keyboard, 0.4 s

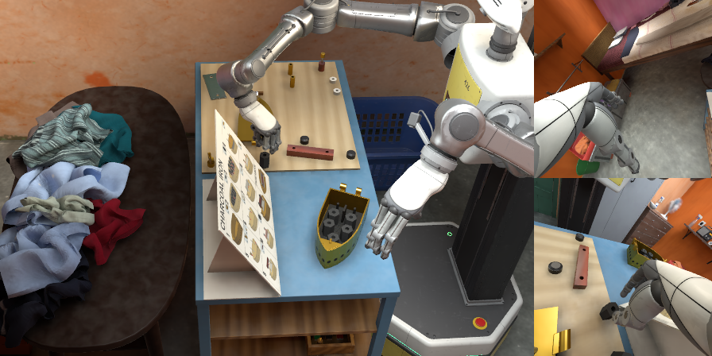R 43 1361 1487, 0 100 0, 77 0 -64, 18, tips 15 27 134, 16 75 135, 7 47 80, -11 43 71. L 271 979 854, 0 100 0, 72 0 70, 104, tips 9 10 133, 25 -112 135, 7 -113 135, -11 -113 131. Base. Camera 1446, 2 71 71, 100 -3 0

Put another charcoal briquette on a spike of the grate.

R> a1 f8 w2 x1
